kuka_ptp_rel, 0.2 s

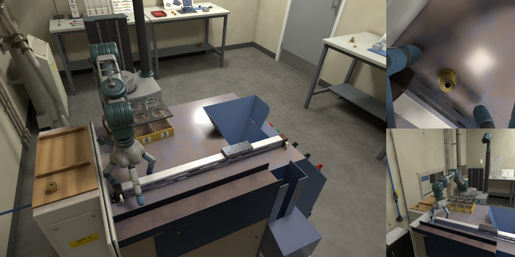R joints 24 -21 45 64 0 71 -94, 704 -90 28, 0 0 -100, -1 100 0, 100, tips 0 -61 157, 124 0 138, 0 59 158, -124 0 138. Torso joints 595. Base. Camera 1316 -131 696, -72 32 -62, 40 92 1

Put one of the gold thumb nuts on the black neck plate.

PTP_REL {A1 0.05, A2 0.08, A3 -0.02, A4 -0.09, A5 -0.01, A6 0.11, A7 -0.13}
GRIP(79.2)
SET_thumb({thumb_x 0.0, thumb_y 8.7, thumb_z -0.5})
SET_middle({middle_x 0.0, middle_y -7.5, middle_z -0.4})
